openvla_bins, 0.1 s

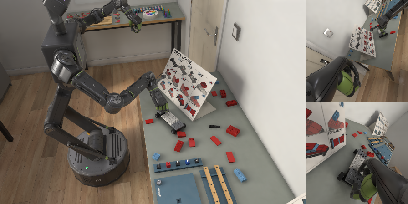R 57 50 1439, 6 75 66, 59 51 -63, 19, tips 17 23 106, 17 70 108, 7 44 66, -10 42 59, -22 41 53. L -120 -486 1628, 5 74 67, -85 -32 42, 0, tips 17 -42 106, 20 -51 108, 7 -45 64, -10 -42 57, -21 -42 52. Base. Camera 1061, -5 -74 -68

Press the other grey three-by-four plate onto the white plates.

128 129 129 128 128 128 42 128 128 128 128 128 128 128 128 128 128 128 128 128 128 128 128 128 128 128 128 128 0 128 128 128 128 128 128 128 128 128 128 128 128 128 128 128 128 128 128
